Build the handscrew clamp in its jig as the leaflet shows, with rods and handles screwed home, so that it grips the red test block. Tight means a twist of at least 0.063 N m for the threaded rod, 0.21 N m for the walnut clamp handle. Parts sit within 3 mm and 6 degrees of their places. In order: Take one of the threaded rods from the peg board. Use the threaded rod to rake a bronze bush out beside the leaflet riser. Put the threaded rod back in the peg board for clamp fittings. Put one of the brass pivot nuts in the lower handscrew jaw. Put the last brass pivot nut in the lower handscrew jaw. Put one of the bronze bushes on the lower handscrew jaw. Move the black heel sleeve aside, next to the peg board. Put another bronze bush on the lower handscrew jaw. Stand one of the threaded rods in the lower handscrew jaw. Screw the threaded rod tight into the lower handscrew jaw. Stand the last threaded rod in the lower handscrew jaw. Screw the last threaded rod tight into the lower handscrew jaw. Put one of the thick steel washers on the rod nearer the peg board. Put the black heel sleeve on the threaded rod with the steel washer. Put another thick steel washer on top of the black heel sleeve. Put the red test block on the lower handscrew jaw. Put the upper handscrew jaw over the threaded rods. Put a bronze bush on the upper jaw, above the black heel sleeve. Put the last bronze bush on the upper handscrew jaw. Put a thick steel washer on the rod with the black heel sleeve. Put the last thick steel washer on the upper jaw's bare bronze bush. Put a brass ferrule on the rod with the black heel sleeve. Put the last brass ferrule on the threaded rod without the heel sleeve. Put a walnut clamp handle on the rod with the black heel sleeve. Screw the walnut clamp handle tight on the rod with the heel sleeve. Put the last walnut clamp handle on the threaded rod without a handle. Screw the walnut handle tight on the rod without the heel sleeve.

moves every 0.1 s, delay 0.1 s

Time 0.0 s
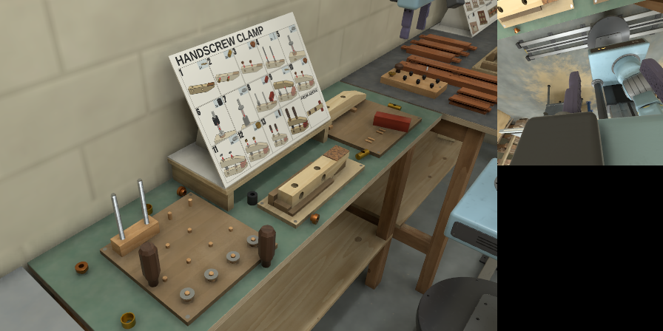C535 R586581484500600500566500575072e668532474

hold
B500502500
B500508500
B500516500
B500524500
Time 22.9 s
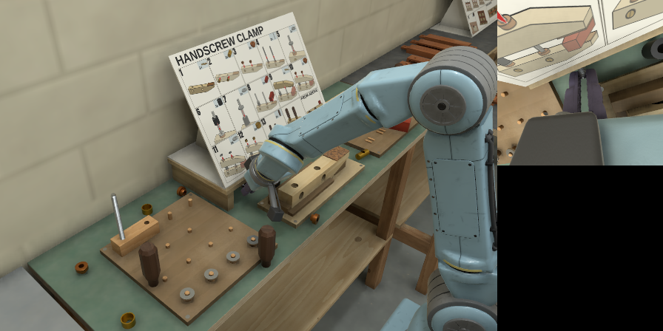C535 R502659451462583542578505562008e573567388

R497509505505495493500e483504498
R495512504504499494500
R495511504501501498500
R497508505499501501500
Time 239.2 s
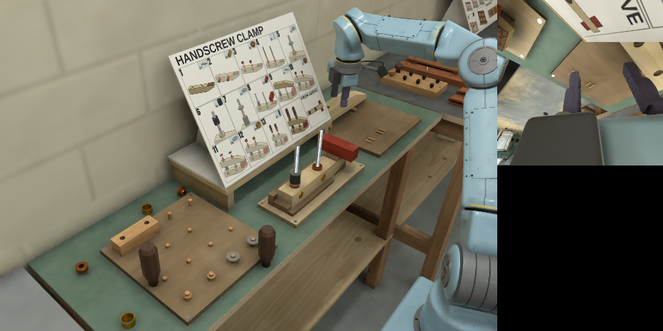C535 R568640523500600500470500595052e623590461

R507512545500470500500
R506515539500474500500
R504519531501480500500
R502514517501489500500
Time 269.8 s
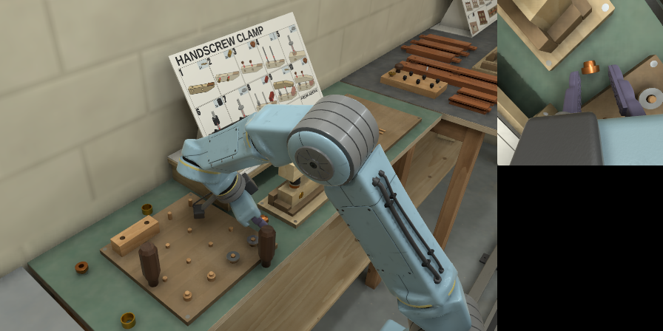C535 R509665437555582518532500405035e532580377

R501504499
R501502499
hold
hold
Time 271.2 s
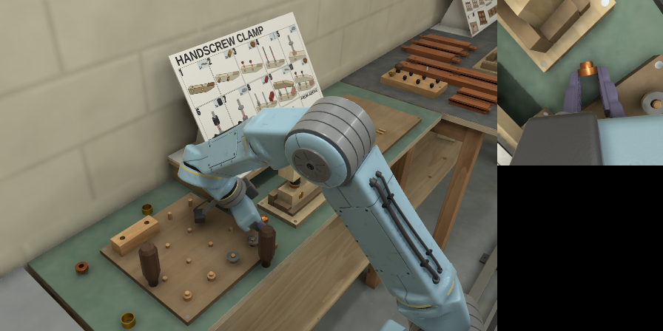C535 R509666436554582518532500405021e531581377

R506463502493500520500
R507464503490500529500
R509462503488500533500
R508462504488500534500
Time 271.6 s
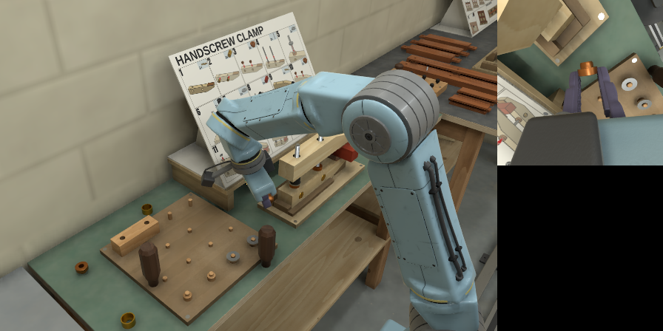C535 R512650437523597508532500405021e549571377

R509463505488500534500
R510463506488500534500
R512462508488500534500
R514460510487500535500
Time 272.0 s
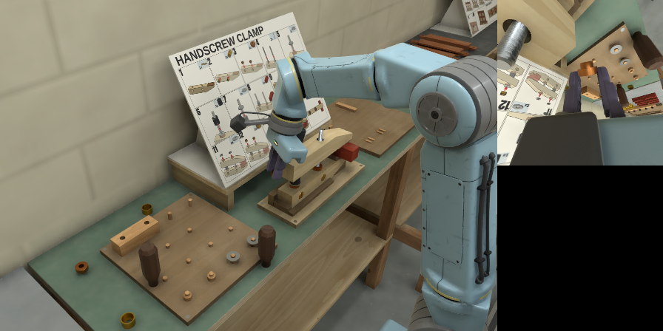C535 R516634439473596491532500405021e570565376

R516461512488500534500
R515464513489500532500
R513476511491500527500
R510489509493500520500
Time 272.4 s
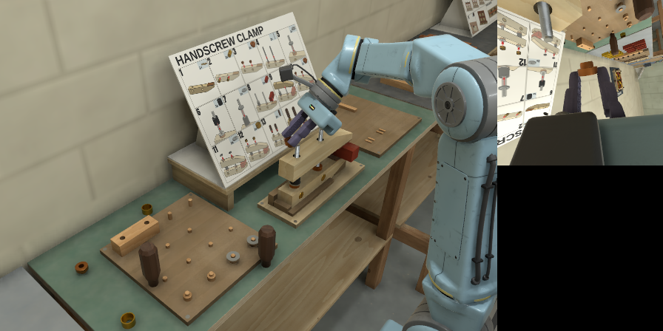C535 R523617444431569477532501405021e577565377

R505497504496500510500
hold
hold
R500501500499500500500
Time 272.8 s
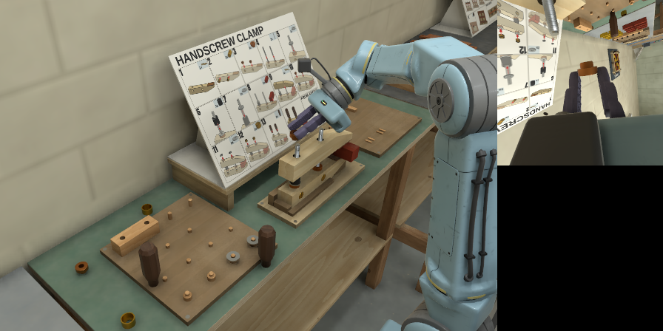C535 R525616446423558474532501405021e577565381

hold
R501503504
R503507510
R505511515
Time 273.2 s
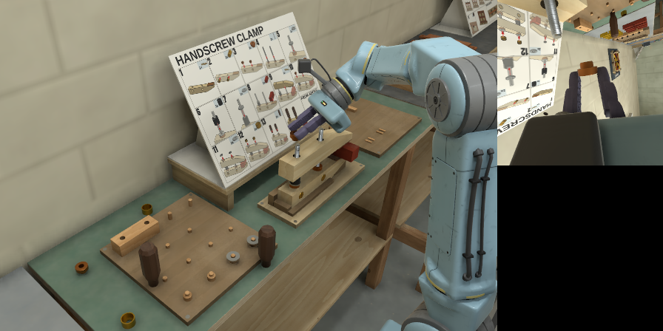C535 R526617447423558473532500405021e576566382

R506513517
R504511513
R502508506
R500507500
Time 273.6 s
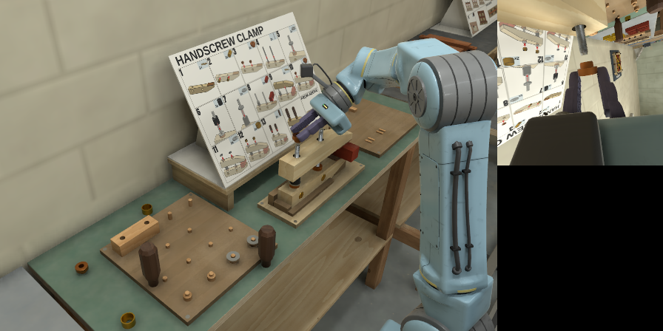C535 R528622453423558473532500405021e573568388

R500508500
R500507500
hold
hold
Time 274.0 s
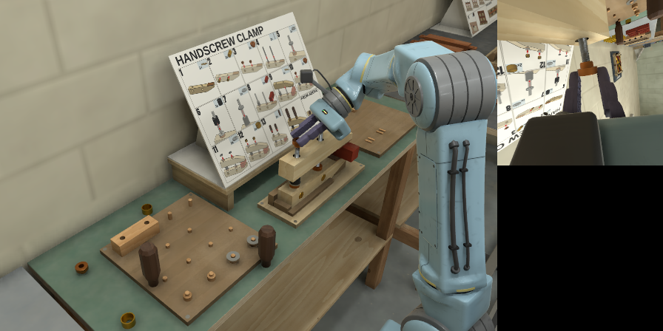C535 R528625453423558473532500405021e572568389

hold
R500510500
R500519500
R499517500
R500510500
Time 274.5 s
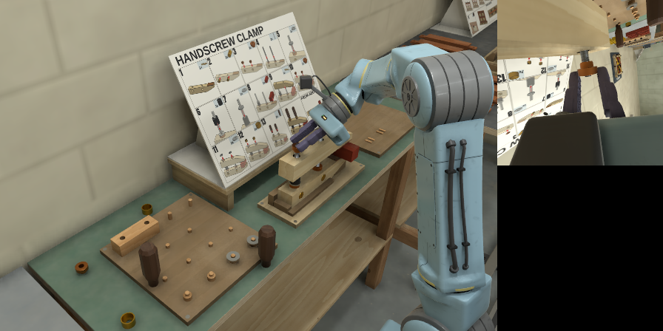C535 R528629453423557473532500405021e571568391

R500507500
R500506500
hold
hold
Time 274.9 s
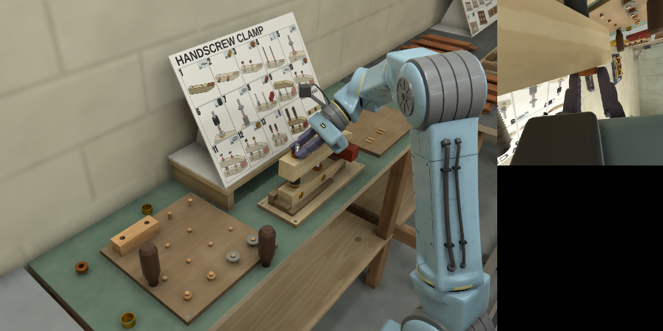C535 R528633453423557473532500405021e570569392

R500502500500500500514
R500502500500500500506
hold
hold
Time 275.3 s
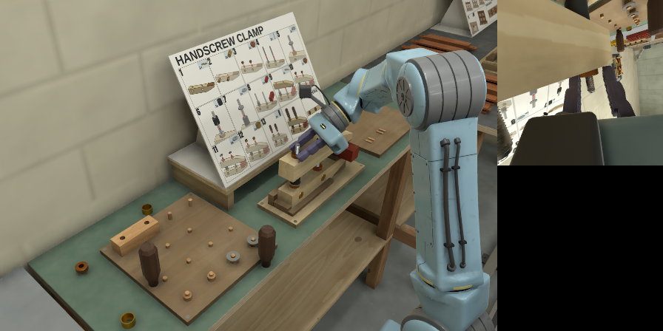C535 R528633453422557473532500405027e570569392

R500500500500500500508
R499500502
R499492502
R500478501
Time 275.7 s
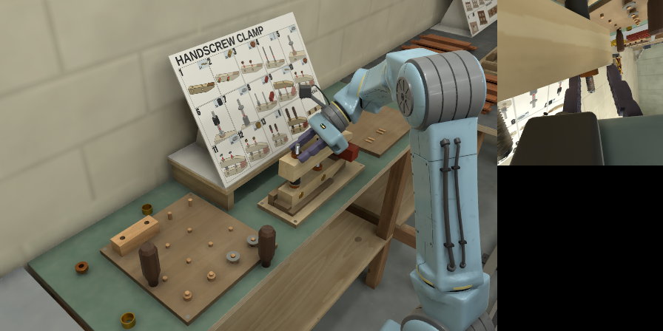C535 R528633454422557473532500405035e570569392

R501466500
R500464500
R499472500
R500486500
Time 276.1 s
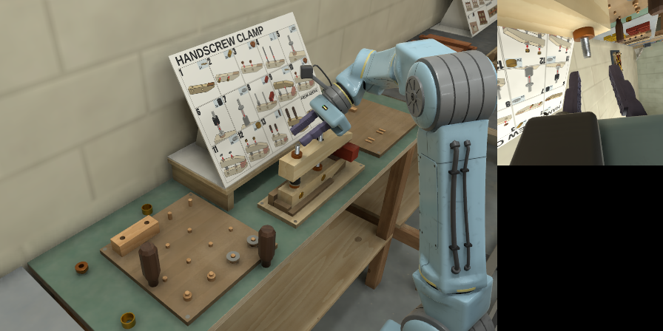C535 R528619454422557474532500405035e573567388

hold
hold
hold
B500503500
B500512500
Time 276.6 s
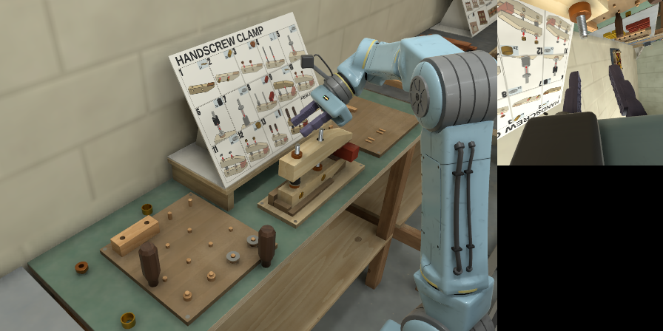C535 R528617454422557474532500405035e573567388

B500521500
B500521500
hold
hold
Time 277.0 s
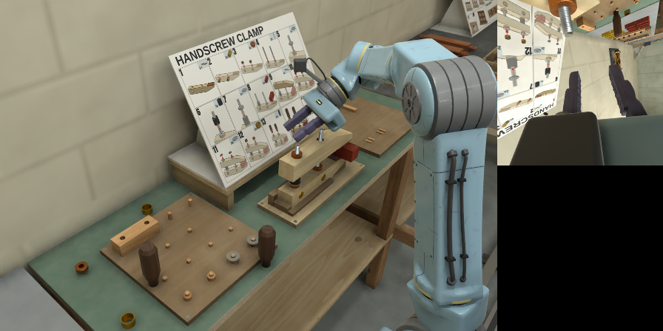C535 R523617448422557474532500405035e569567383

hold
hold
hold
hold
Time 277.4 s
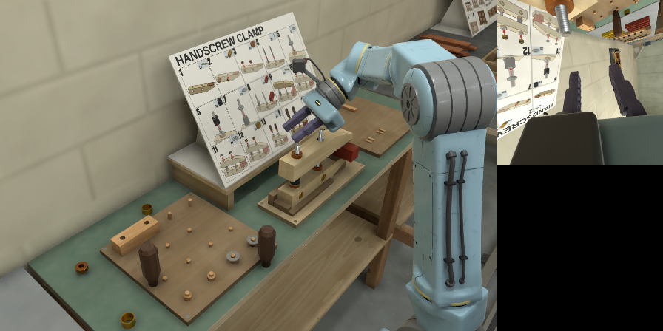C535 R523617448422557474532500405035e569567382

R497501498
R481507490501497498500
R464513481503493496500
R456517477503492495500
R456517477503492495500
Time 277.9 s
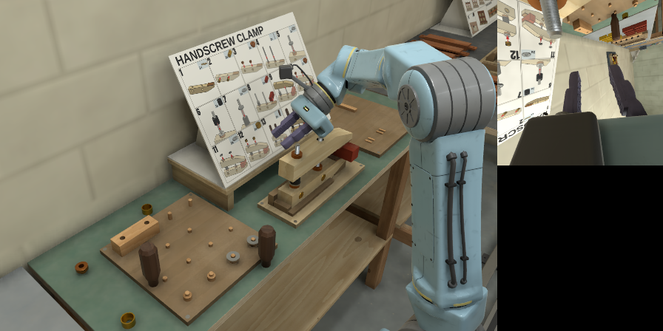C535 R515620444426560471537501407035e567567381

R457516478503492495500
R457516478503492496500
R457516477503492496500
R456516477503492495500
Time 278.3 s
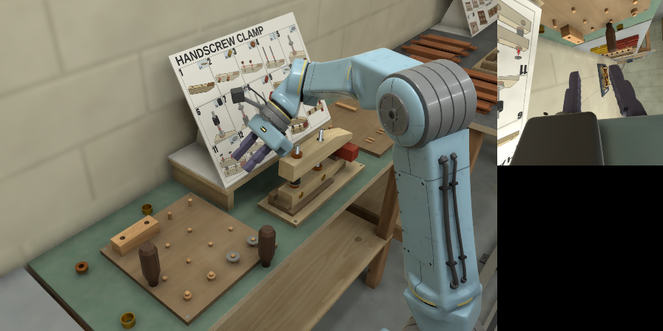C535 R495628434434566465549502413035e560568380

R457515478503492495500
R457516478503492496500
R457516478503492496500
R457516478503492496500
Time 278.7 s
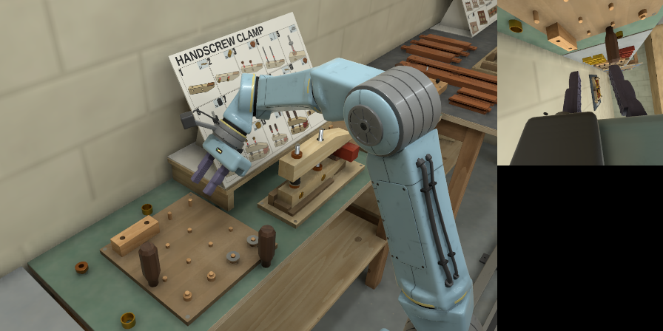C535 R473636423445573460561502420035e546573381

R457516478503493496500
R458516479503493496500
R457516479503492495500
R458516481504492496500
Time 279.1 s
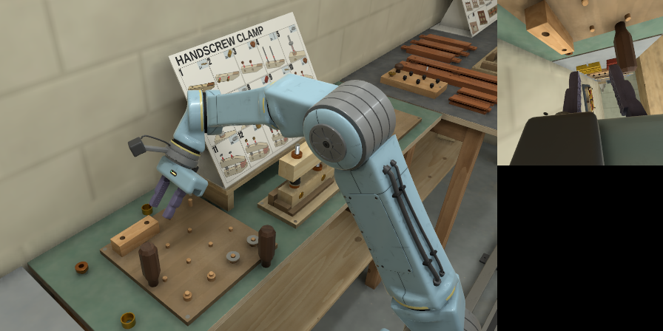C535 R456642415454578457569501427035e535578381

R455516481504492496500e462525497
R454517483504492497500e460529497
R454518484504492497500
R455518486504493497500
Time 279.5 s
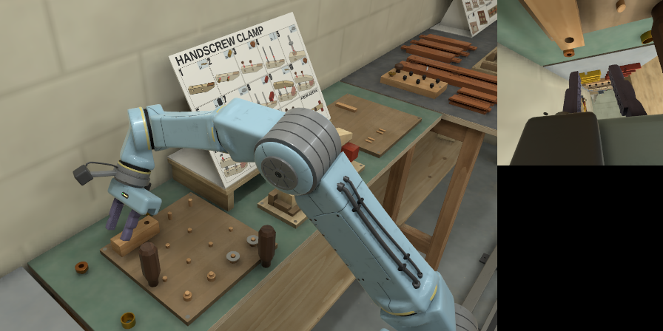C535 R436650407465583457577500437035e519589381

R463521489504494498500
R474522492503495499500
R487514496
R495505499
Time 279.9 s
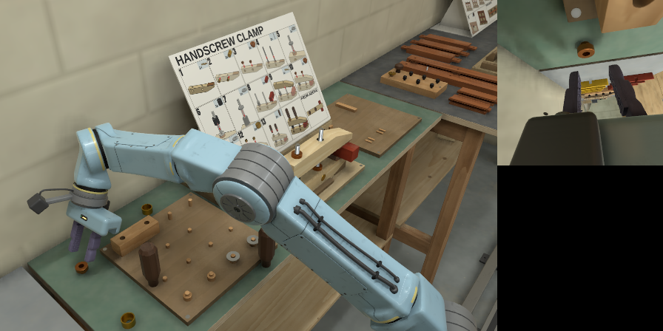C535 R420658401472587458583500444035e505603382

hold
hold
R502508500
R503514499
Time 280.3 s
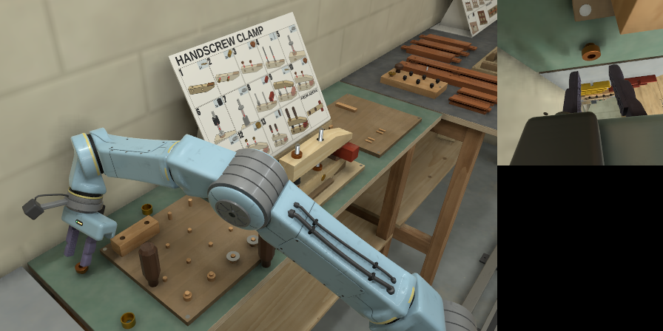C535 R419660401472587458583500445035e504604382

R502513499
R501508499
R501505500
R501503499
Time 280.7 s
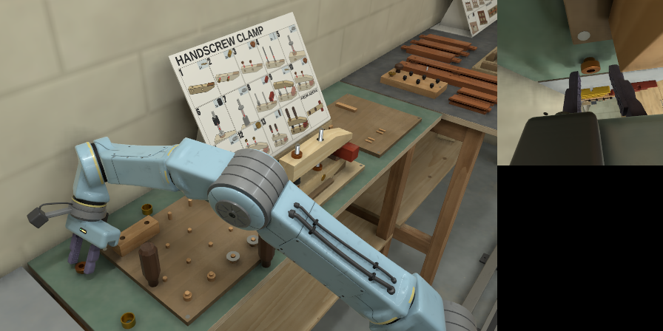C535 R420665401472587458583500445035e504604381

hold
hold
R500500501500500500465
hold
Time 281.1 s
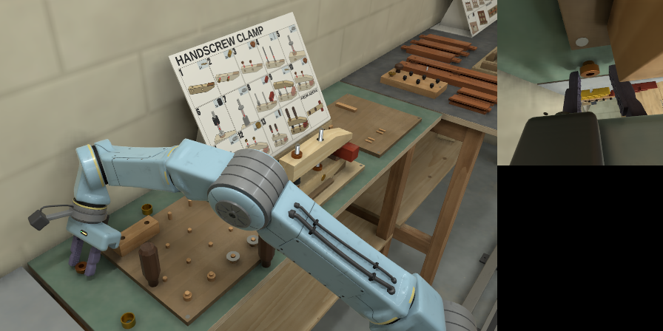C535 R420665401472587458583500445035e504604381

R500500500
hold
hold
hold
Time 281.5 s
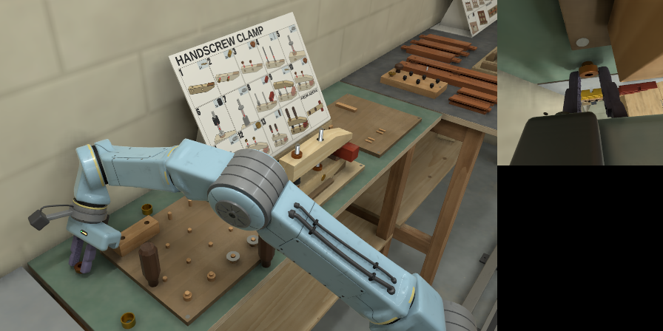C535 R420666401472587458583500445023e504604381

hold
hold
R505486500
R511472501
R525465503
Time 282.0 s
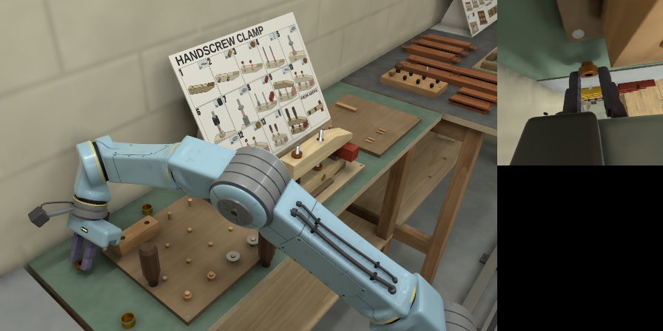C535 R421661401472587458583500445022e505603381

R537468504
R543467504
R543470505
R543473508500498499500
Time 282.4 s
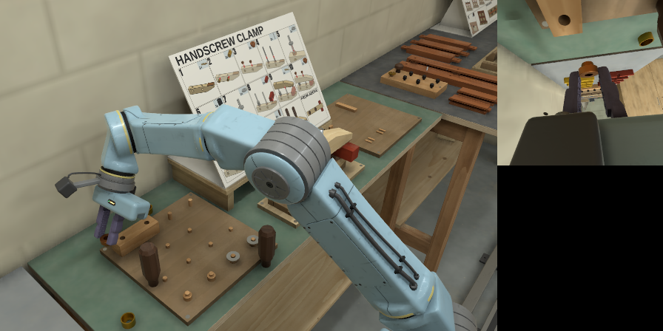C535 R440645403472587459583501444022e521586378

R544475511500495499500
R545479515500487500500
R546482517500478500500
R547485521500473499500
